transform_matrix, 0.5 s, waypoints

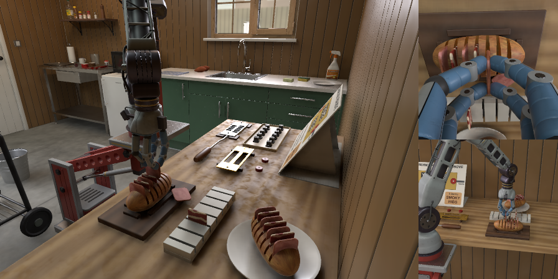R 609 -361 128, 0 0 -100, 0 100 0, 0, tips 18 -7 147, 18 8 147, -18 8 146, -18 -8 146. Camera 1030 -850 446, -42 83 -37, 89 45 1
matrix: -1.000 0.000 0.000 0.609 0.000 1.000 0.000 -0.361 0.000 0.000 -1.000 0.128; gripper: 0.000; thumb: 0.018 -0.007 0.147; index: 0.018 0.008 0.147; middle: -0.018 0.008 0.146; ring: -0.018 -0.008 0.146

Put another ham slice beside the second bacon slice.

matrix: -1.000 0.000 0.000 0.607 0.000 1.000 -0.001 -0.362 0.000 -0.001 -1.000 0.118; thumb: 0.018 0.000 0.143; index: 0.018 -0.002 0.142; middle: -0.018 -0.001 0.142; ring: -0.018 0.001 0.142
